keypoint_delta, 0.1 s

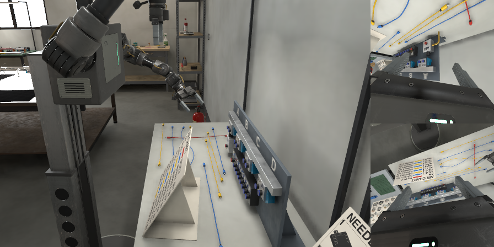R -108 94 1153, 0 100 0, 4 0 100, 110. L 56 497 1547, 62 65 -45, 69 -17 70, 110. Base. Camera 731, 0 37 93, 100 0 0

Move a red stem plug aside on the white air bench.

R500500499 L476555464495510523519492499
